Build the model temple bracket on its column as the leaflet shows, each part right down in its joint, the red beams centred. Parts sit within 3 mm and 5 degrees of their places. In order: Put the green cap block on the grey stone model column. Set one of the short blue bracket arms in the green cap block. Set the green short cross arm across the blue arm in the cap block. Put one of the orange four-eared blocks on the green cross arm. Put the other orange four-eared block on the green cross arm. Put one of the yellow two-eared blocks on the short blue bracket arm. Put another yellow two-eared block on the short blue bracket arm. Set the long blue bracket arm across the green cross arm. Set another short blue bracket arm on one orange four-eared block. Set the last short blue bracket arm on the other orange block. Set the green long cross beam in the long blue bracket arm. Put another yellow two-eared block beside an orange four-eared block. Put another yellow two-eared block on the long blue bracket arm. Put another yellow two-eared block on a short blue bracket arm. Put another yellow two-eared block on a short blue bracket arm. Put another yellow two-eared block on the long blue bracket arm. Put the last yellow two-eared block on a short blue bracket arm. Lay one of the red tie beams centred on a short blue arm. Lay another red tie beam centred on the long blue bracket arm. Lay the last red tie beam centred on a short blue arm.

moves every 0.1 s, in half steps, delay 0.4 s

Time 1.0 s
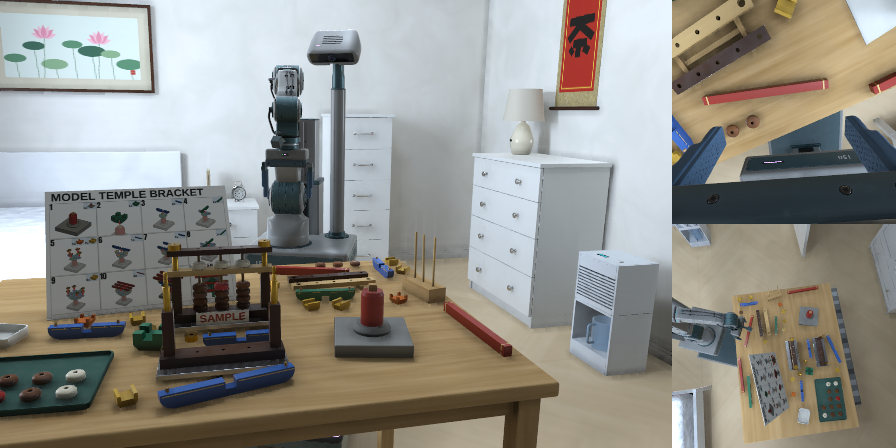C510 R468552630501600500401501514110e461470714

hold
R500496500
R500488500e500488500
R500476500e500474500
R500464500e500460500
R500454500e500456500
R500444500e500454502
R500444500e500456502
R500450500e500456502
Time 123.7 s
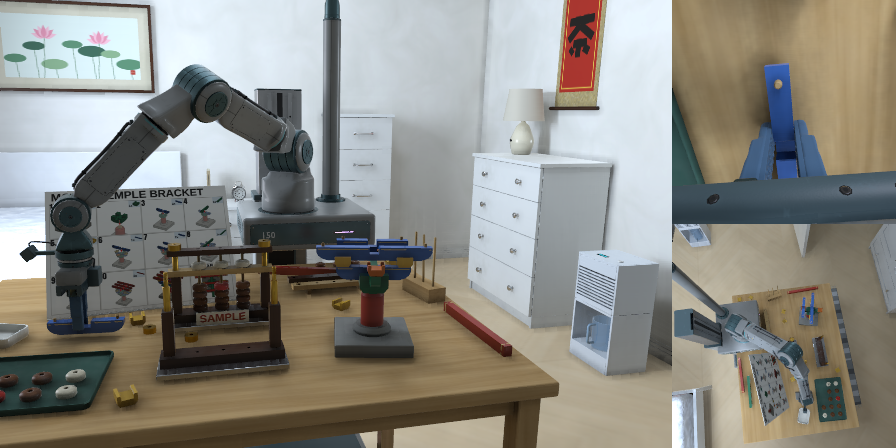C510 R372602519499600500483500599017e430486549

R500402496
R503396494e526452520
R507392493500502498500e530452521
R519390494
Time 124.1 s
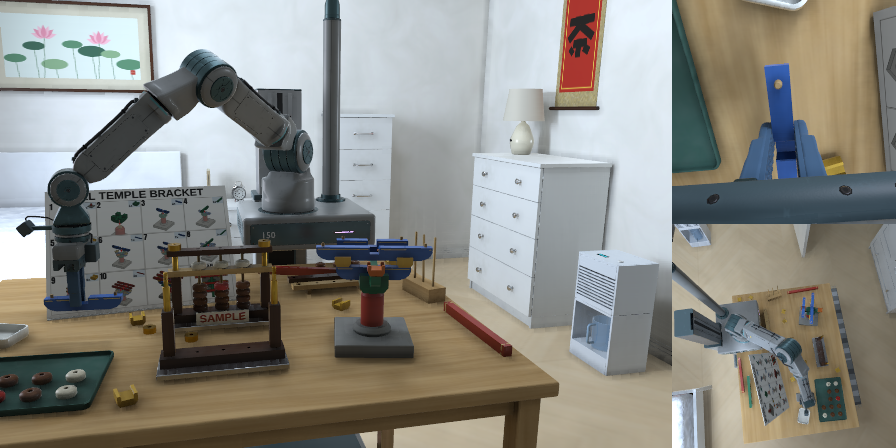C510 R372588518499600499483501599017e433478551

R531392493500502500500
R551406492500504500500
R571422490
R589446488
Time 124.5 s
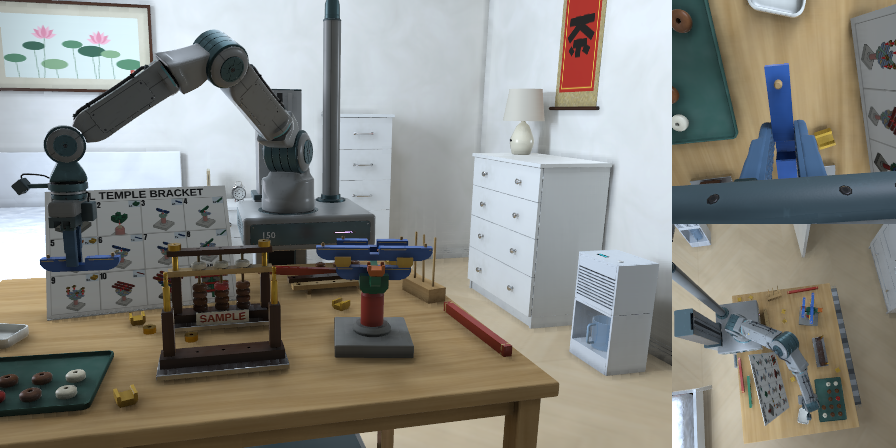C510 R373567517500600499484501599017e438468556

R604466487502502500500
R609484487502504500500
R611494488500504500500
R609498487500504498500
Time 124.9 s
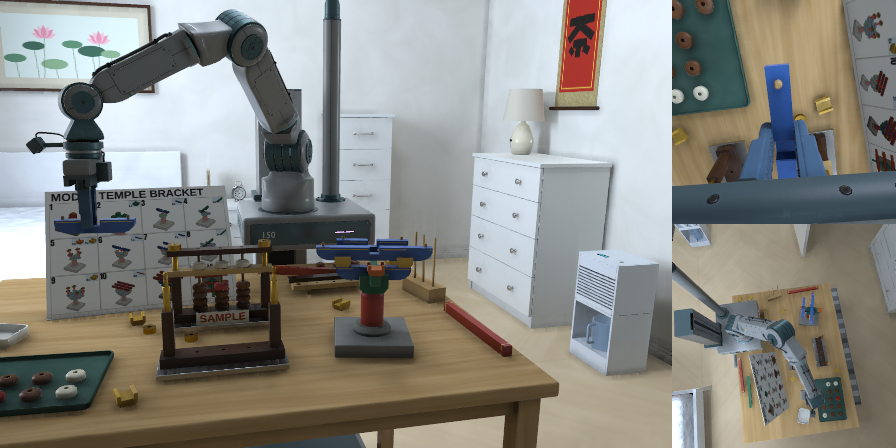C510 R387547514500600499486501599017e452454563

R611498488500504498500
R611500488500504500500e563486519
R613500490500504500500
R611500490500504500500
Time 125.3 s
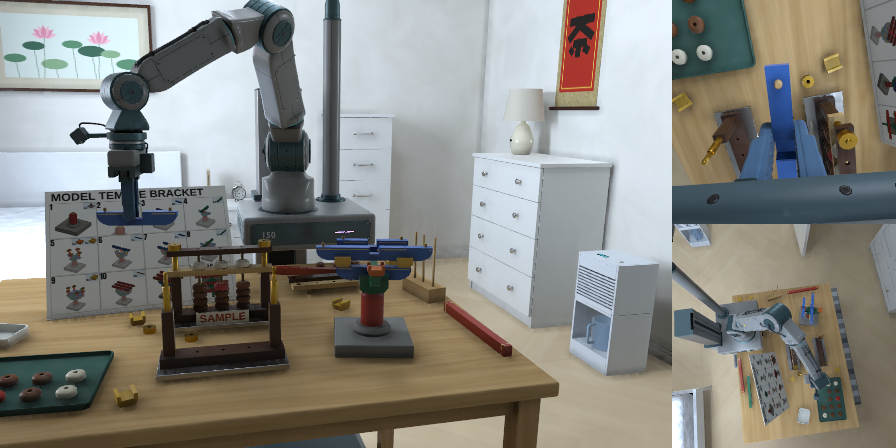C510 R406545512499600499488501599017e462449566

R609500487500504498500
R611502488500504498500
R613502488500504498500
R611500488500504500500
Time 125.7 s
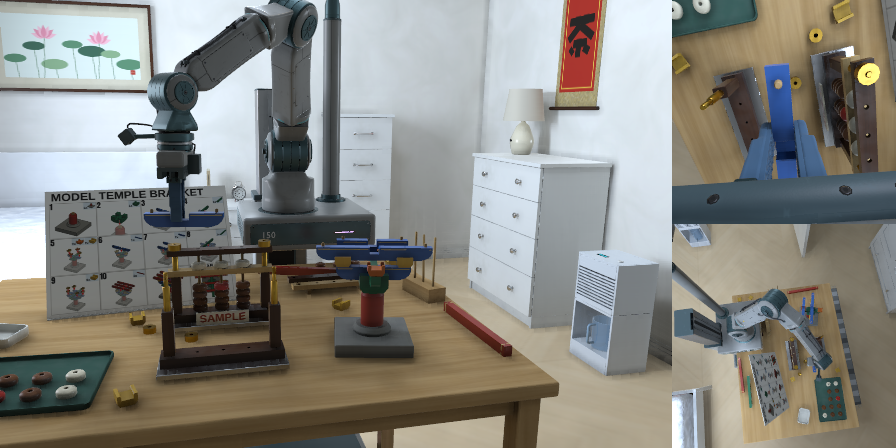C510 R429545509499600499491501600017e475445571

R609500487500504500500
R609500487500504500500
R609500487
R609500487500504498500
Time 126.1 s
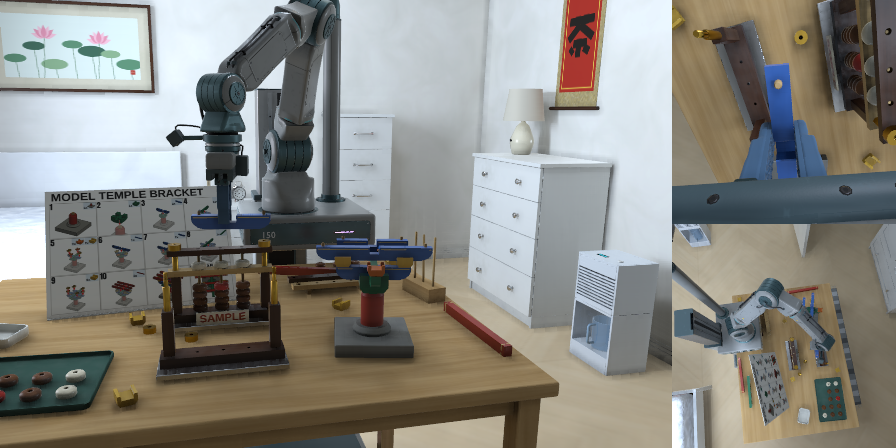C510 R452546506500600499494501600017e485444575

R609502487e552516506
R609502487500504500500e554518507
R611502490
R607504491500502500500
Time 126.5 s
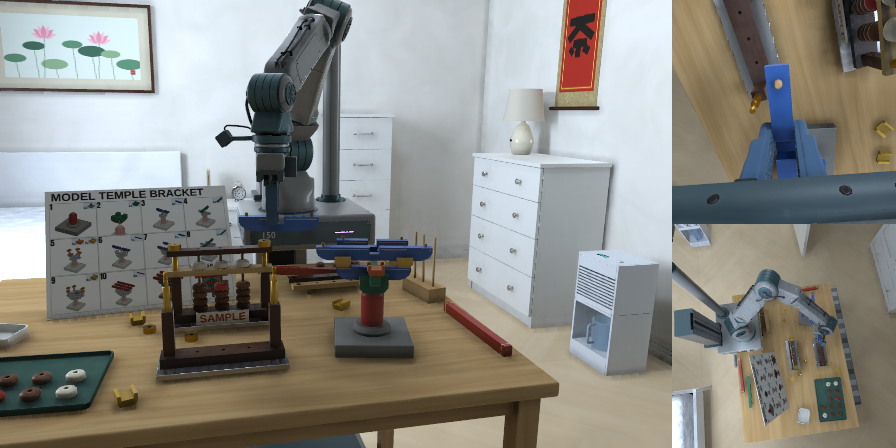C510 R474546504500600499496501600017e494444578

R599510491500502498500
R585522493
R571532496
R550538500
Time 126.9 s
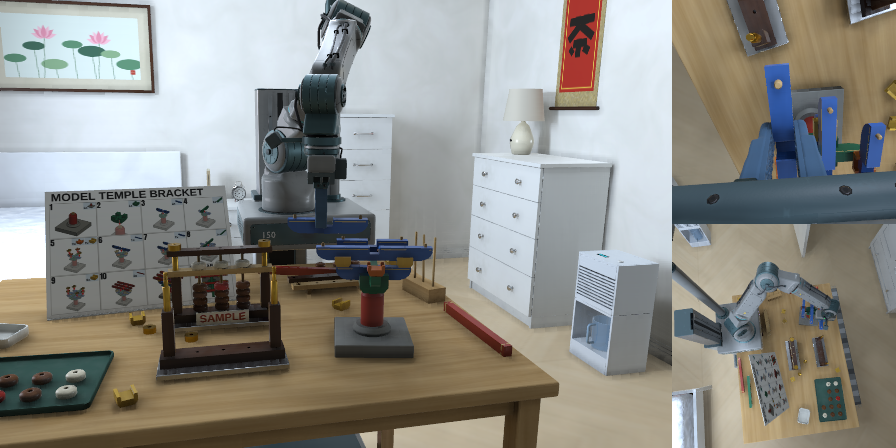C510 R497546501500600500499500600017e505448580

R534538501
R518536502
R508530503
R500518502
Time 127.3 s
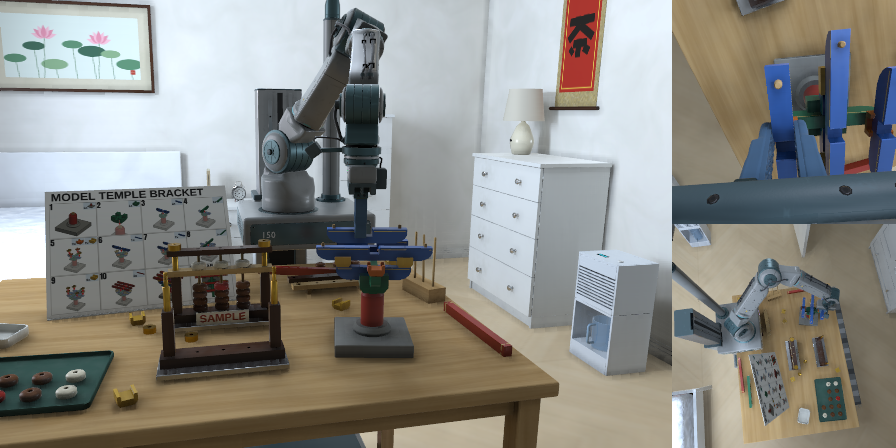C510 R513551500500600500500500600017e512452579

hold
R498498500500502500500
R500498500
hold
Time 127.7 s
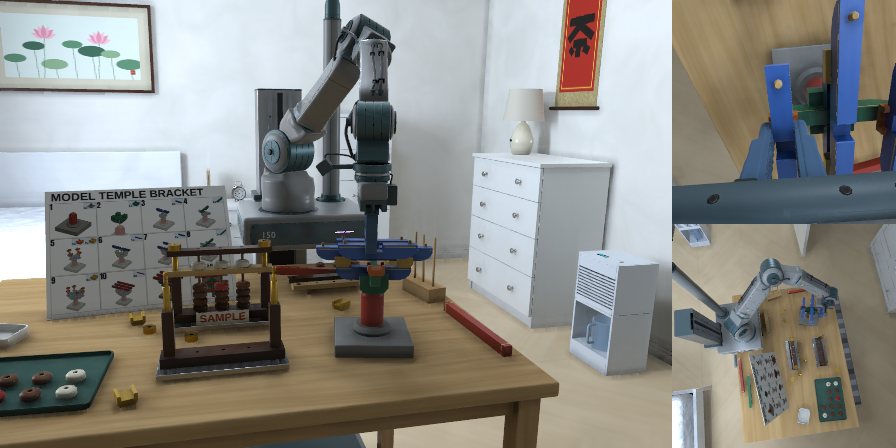C510 R517558500500600500500500600017e515456577

hold
R500502500498500502500
R498504500
R498506500
R498506500
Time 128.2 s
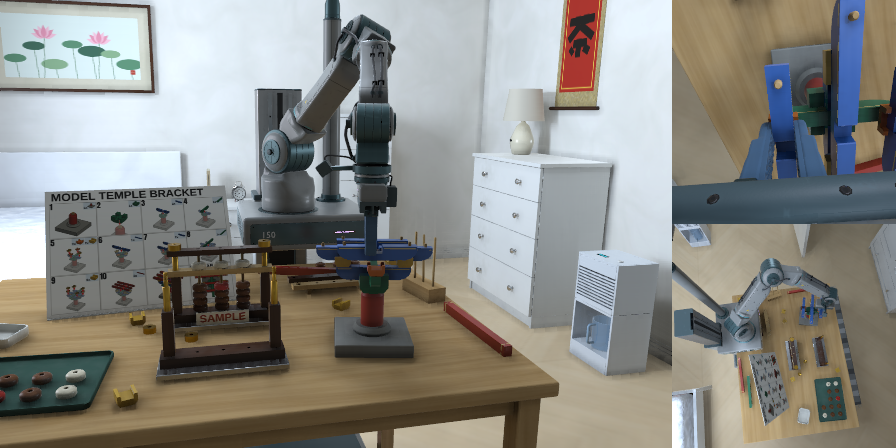C510 R517558500500600500501500600017e516456577

R500508500
R500508500
R500508500
R500506500
